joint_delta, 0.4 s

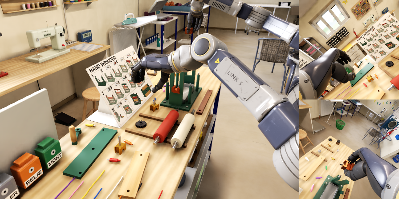R joints 20 105 -75 39 50 -100 88, 690 -302 346, 19 5 -98, 28 -96 1, 21, tips 15 29 124, 21 65 125, 4 66 125, -12 62 122, -28 63 109. L joints 92 88 -68 116 70 -54 29, 490 360 311, 43 0 -90, -90 0 -43, 42, tips 15 -18 124, 21 -75 125, 4 -75 125, -13 -76 122, -27 -78 109. Torso joints 607. Base. Camera 100 891 600, 52 -72 -47, -81 -58 0

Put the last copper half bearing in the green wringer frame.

R502500501499500502498485t501513496i500492498m500495498r500498500l500500500 L497502500502497498505501t500500500i500500500m500500500r500500500l500500500 B490548467
